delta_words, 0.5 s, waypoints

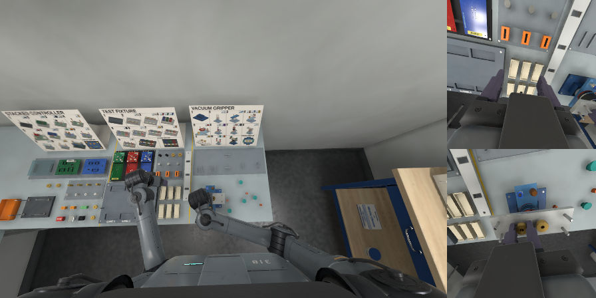R -98 835 -2, 0 100 0, 100 0 8, 23. L -353 826 76, 0 100 0, 100 0 3, 71. Base. Camera 981, 0 95 31, 100 0 0

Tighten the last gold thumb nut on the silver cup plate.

R up 1 cw 58 tipleft 1 close 11 L right 0 B500500500
